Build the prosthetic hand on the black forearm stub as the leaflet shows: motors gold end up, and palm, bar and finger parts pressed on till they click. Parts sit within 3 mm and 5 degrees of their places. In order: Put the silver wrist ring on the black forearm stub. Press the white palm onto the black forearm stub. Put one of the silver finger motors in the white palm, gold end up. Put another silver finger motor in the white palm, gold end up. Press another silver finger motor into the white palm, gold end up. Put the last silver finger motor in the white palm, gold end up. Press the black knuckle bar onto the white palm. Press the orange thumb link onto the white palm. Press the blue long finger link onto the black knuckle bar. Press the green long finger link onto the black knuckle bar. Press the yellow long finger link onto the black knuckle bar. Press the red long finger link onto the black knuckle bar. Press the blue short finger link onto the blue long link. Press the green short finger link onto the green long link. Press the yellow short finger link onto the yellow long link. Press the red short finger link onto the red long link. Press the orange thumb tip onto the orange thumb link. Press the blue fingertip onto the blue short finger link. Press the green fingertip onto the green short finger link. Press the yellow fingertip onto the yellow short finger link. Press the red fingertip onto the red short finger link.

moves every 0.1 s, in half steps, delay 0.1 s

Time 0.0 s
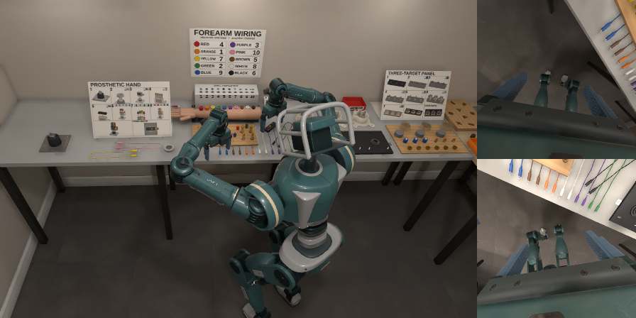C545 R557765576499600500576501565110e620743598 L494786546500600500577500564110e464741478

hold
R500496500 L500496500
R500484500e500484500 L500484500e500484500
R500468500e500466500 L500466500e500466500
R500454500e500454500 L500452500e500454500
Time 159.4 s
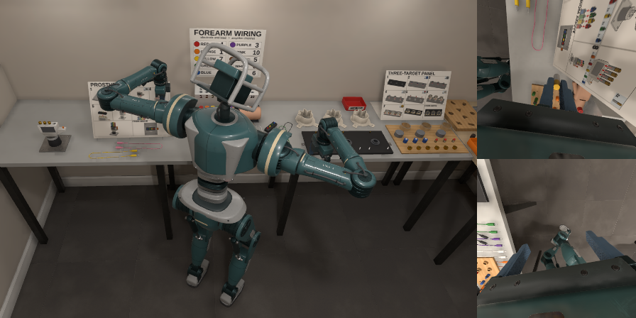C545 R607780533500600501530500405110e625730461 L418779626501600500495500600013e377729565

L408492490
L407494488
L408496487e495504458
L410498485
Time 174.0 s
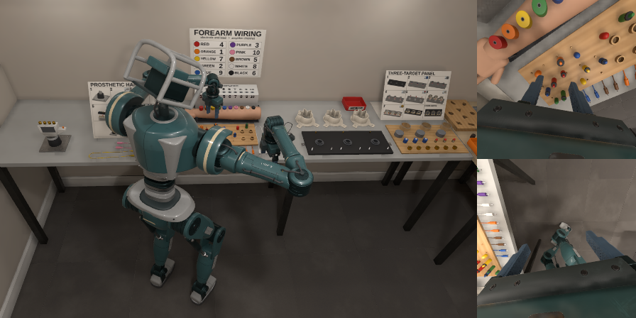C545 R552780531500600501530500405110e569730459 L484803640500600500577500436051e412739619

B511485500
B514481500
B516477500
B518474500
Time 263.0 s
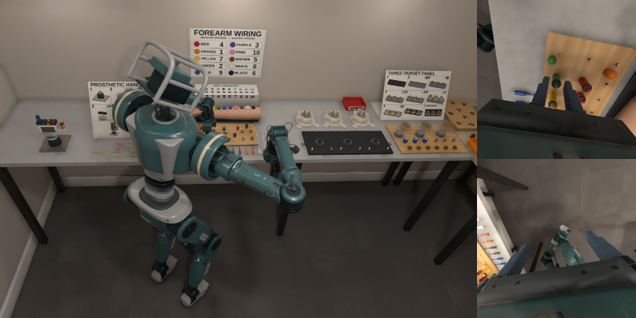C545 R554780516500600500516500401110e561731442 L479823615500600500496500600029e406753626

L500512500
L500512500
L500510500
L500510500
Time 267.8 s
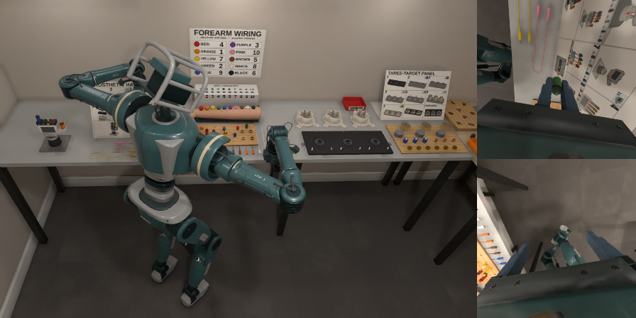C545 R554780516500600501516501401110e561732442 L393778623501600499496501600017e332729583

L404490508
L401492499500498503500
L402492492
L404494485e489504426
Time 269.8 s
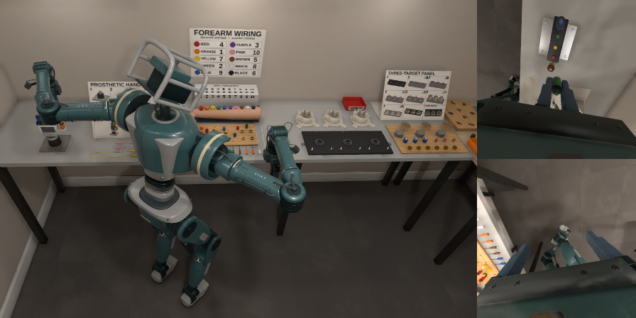C545 R554780516500600500516500401110e561730442 L292778604501600500492500600017e326729537

L424510477
L441508483e496506524
L458504488
L477500494
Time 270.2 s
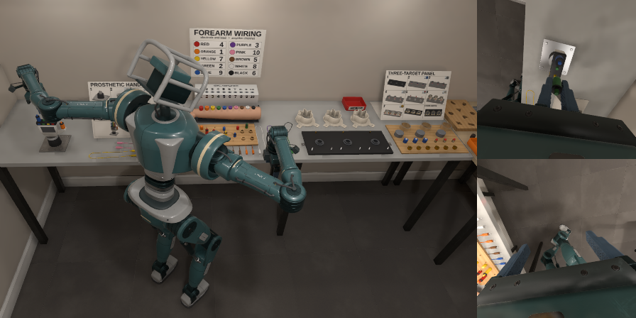C545 R554780516500600500516500401110e561731442 L277780599501600500492500600017e326729542

L493500499
hold
hold
hold
L500502500
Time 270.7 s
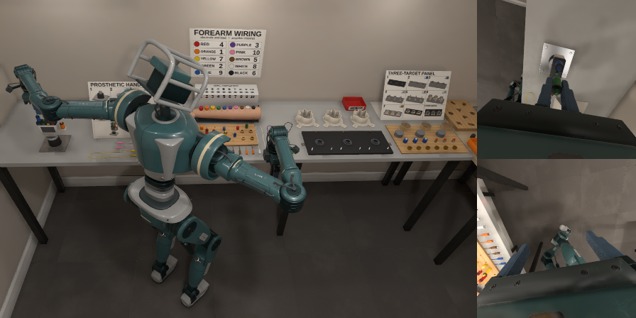C545 R554780516500600500516500401110e561731442 L275780599500600500492500600017e326729543

L500506500
L500512500
L500516500
L500518500
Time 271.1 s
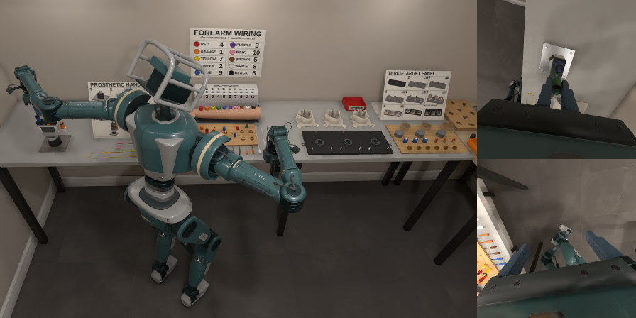C545 R554780516500600500516500401110e561731442 L275782599500600500492500600017e326730543

L501520501
L501520501
L500516500
L499512499
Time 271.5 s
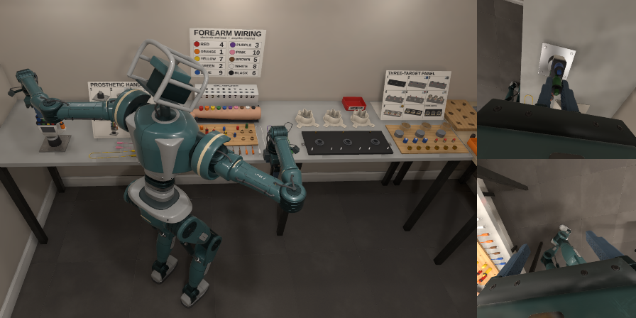C545 R554780516500600500516500401110e561731442 L275786599500600500492500600017e326732543

L500510500
hold
hold
hold
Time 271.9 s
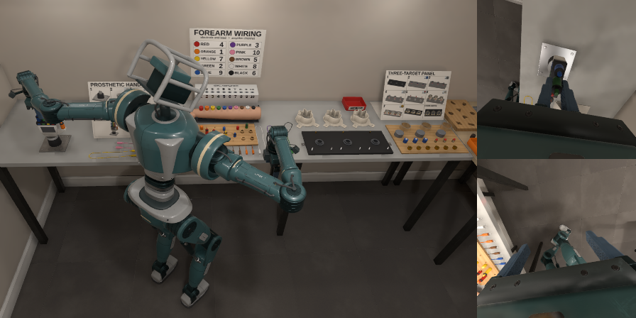C545 R554780516500600500516500401110e561731442 L275787599500600500492500600017e326733543

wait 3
L499502501
L499504501
L499506501
L499506501
L500504500
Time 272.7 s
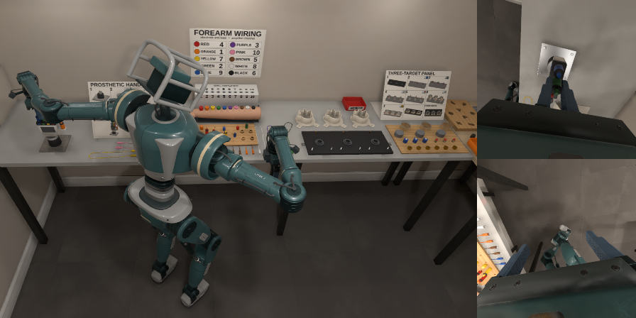C545 R554780516500600500516500401110e561731442 L275788599500600500492500600017e326733544

L500504500
L499506499
L499508499
L499510499
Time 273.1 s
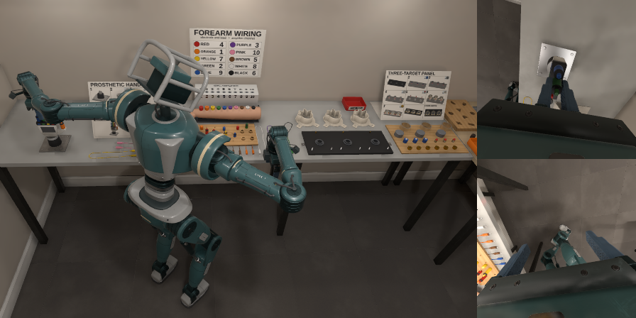C545 R554780516500600501516500401110e561731442 L275789599500600500492500600017e326733544

L499510499
L497508500500500500500
L497508500
L497508500
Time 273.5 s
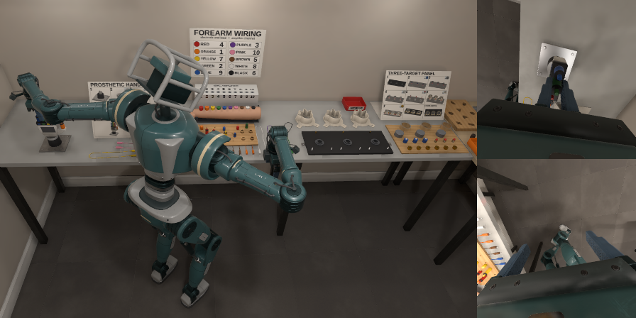C545 R554780516500600500516500401110e561731442 L275790599501600500492500600017e326734544

L499508499
L499508499
L499502501500500500500
L499502499
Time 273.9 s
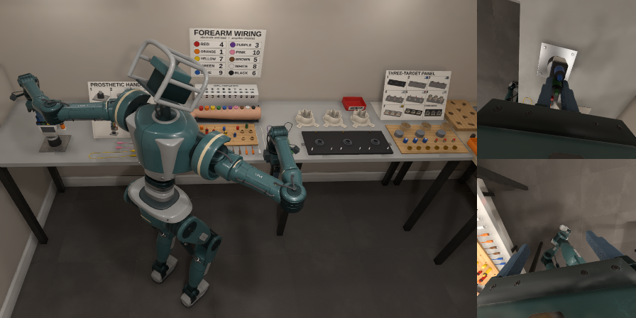C545 R554780516500600501516500401110e561731442 L275791599501600500492500600017e326734544

hold
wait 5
L497500500
hold
hold
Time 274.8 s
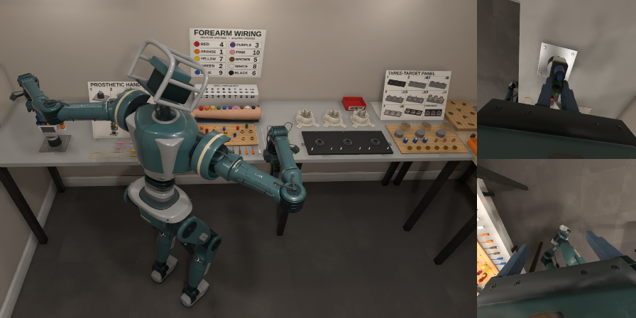C545 R554780516500600500516500401110e561731442 L275791599501600500492500600017e326734544

hold
hold
L497498500
hold
hold
L497500500
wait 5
L500500500500500500500
hold
hold
hold
L500500500500500500515
L500500500500500500512
hold
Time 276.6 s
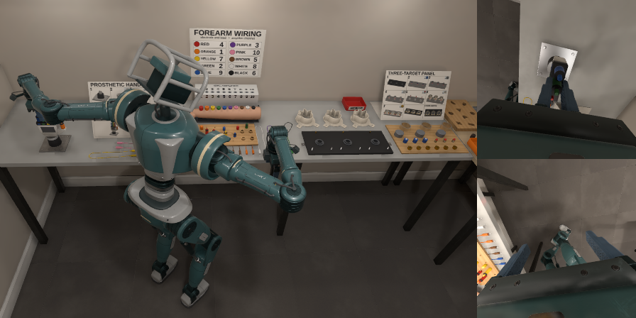C545 R554780516500600500516500401110e561731442 L275791599501600500492500600021e326734544

hold
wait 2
L499496501
L497490500
L499482499
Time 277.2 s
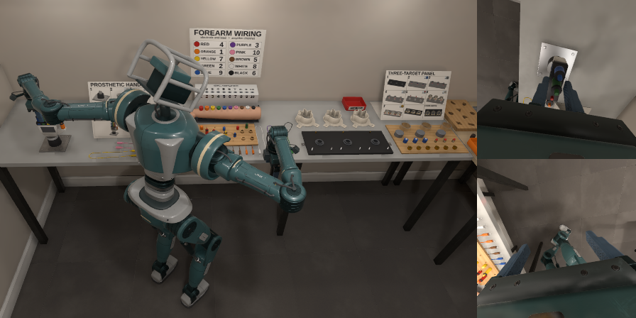C545 R554780516500600500516500401110e561731442 L275791599501600500492500600029e326734544

L500476500
L500474500
L500478500
L499482499
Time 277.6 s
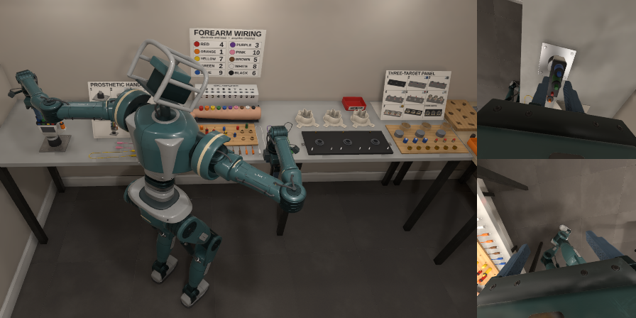C545 R554780516500600500516500401110e561731442 L275786599501600500492500600029e326731544

L500484500
L501476499
L507466501
L527464507
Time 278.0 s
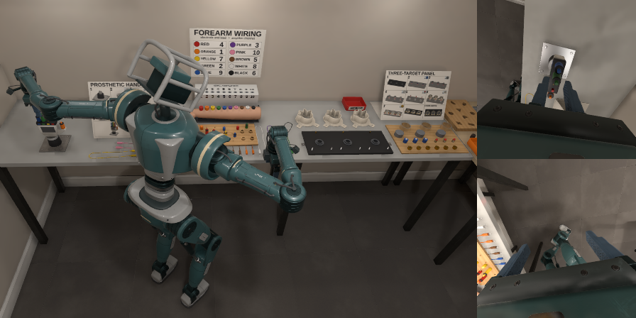C545 R554780516500600500516500401110e561731442 L275782599501600500492500600029e326729544

L551472514
L573482517e506502466
L585492520
L590498523500500500500
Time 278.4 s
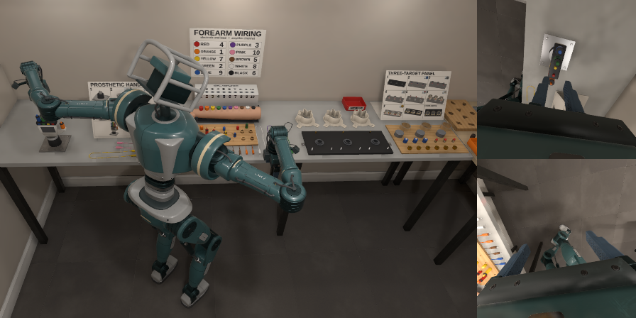C545 R554780516500600500516500401110e561731442 L285776602501600500492500600029e326727539

L590502523
L592502525
L593502526e500508497
L593502526
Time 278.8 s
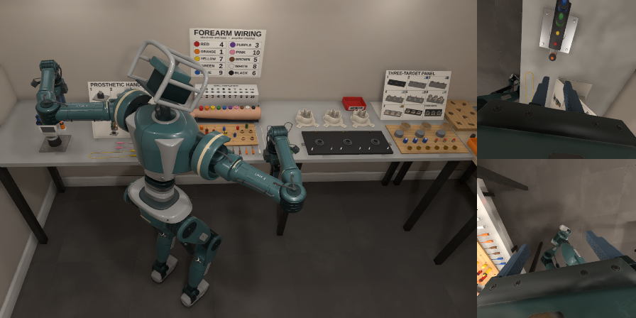C545 R554780516500600500516500401110e561731442 L304775606500600500492500600029e327727535

L593502526
L593504526
L592504527e496504524
L592504527
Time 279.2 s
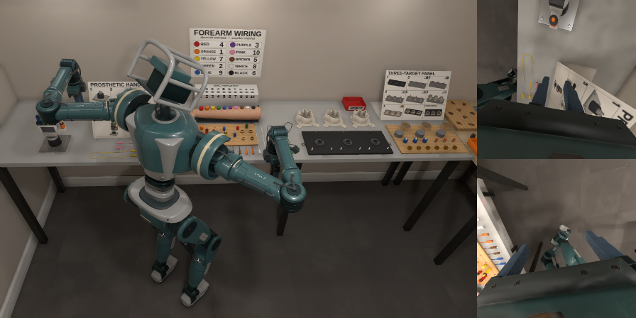C545 R554780516500600500516500401110e561730442 L324776612500600500492500600029e327727537

L592504527
L592504527e494502542
L592506527
L592506527
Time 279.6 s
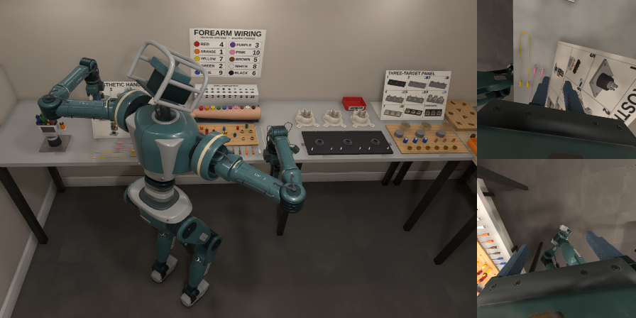C545 R554780516500600501516500401110e561731442 L344777617500600500492500600029e326728545

L590506526
L590504526e502506568
L589506525
L589508519
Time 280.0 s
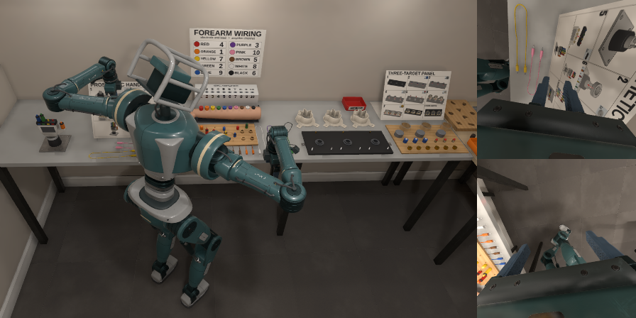C545 R554780516500600500516500401110e561730442 L364778623500600500492501600029e326728559

L590510512
L590508506
L591508501
L593508495501502499500e526510572
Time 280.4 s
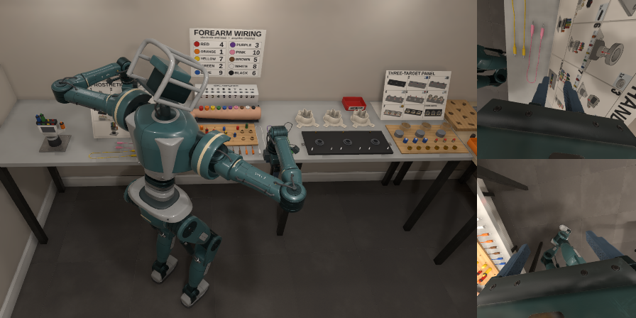C545 R554780516500600500516500401110e561730442 L383780626500600500492501600029e329728574

L595508491
L595508488500502500500
L592506488
L593506486
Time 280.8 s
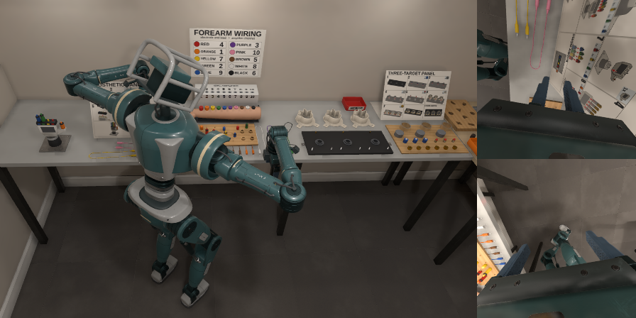C545 R554780516500600500516500401110e561730442 L403782624500600500493500600029e336729591

L595506485500502497500
L593510484
L591512484500502500500
L589512482
